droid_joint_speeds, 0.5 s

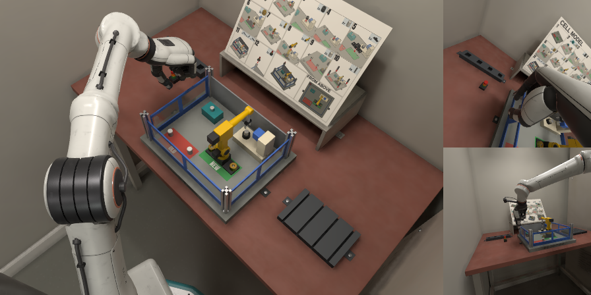R joints -62 26 77 -56 68 49, 476 570 142, 3 -2 -100, 99 16 3, 12, tips 22 43 176, 22 91 178, 9 62 105, -14 57 94, -31 56 84. Torso joints 425. Base. Camera 200 -142 956, 28 45 -85, 85 -52 0

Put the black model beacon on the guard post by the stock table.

[-0.01, 0.77, -1.09, 0.05, 0.31, -0.37, 0.91, 0.000, 0.000, 0.000, 0.000, 0.000, 0.000, 0.000, 0.000, 0.000, 0.000, 0.000, 0.000, 0.000, 0.000, 0.000, 0.000, 0.000, 0.000, 0.000]
